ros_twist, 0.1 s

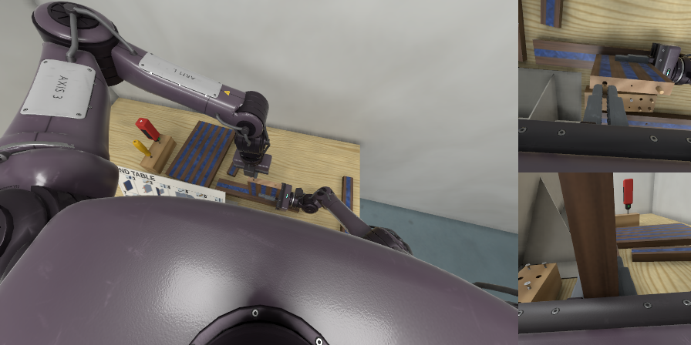R 357 66 76, 0 100 1, 100 0 0, 22. L 360 101 232, 0 0 -100, 0 -100 0, 6. Base. Camera 115 16 791, 42 11 -90, 25 -97 0

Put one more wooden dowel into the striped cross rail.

right_twist: {linear: {x: 0.000, y: 0.000, z: 0.000}, angular: {x: 0.00, y: 0.00, z: 0.00}}
right_gripper: {position: 0.000}
left_twist: {linear: {x: -0.010, y: -0.002, z: -0.031}, angular: {x: 0.00, y: 0.00, z: 0.00}}
left_gripper: {position: 0.000}
cmd_vel: {linear: {x: 0.000, y: 0.000}, angular: {z: 0.00}}
